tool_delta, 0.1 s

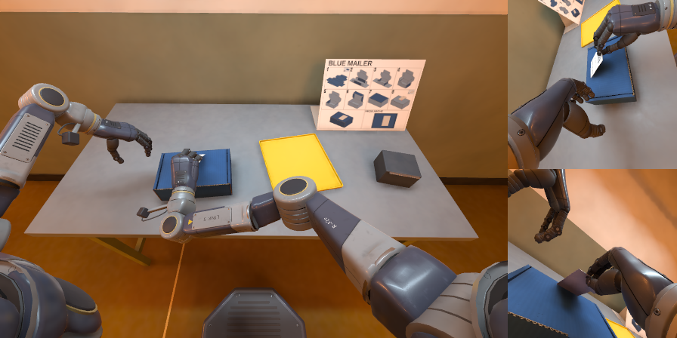R -214 503 419, -2 53 85, -7 -85 52, 0, tips 15 43 123, 21 53 125, 4 53 125, -12 47 121, -28 50 109. L -385 490 423, -8 99 -7, -86 -10 -50, 63, tips 15 -8 125, 21 -86 125, 4 -86 125, -13 -87 121, -27 -89 109. Base. Head 0 53. Camera 656, 0 80 60, 100 0 0

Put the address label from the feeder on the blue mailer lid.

R500486499t502516493i499487494m501492496r500500500l500500500 L500500500500500500499t500500500i500500500m500500500r500500500l500500500 B500500500
